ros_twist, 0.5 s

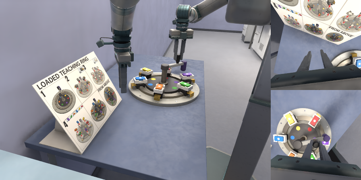R 368 -18 185, 0 -1 -100, -70 -72 0, 26. L 398 467 166, 0 0 -100, 75 -66 0, 41. Base. Camera -90 1040 546, 52 -72 -46, -80 -60 1

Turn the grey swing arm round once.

right_twist: {linear: {x: -0.070, y: 0.180, z: 0.002}, angular: {x: 0.00, y: -0.01, z: -1.94}}
right_gripper: {position: 0.023}
left_twist: {linear: {x: 0.000, y: 0.000, z: 0.000}, angular: {x: 0.00, y: 0.00, z: 0.00}}
left_gripper: {position: 0.040}
cmd_vel: {linear: {x: 0.000, y: 0.000}, angular: {z: 0.000}}
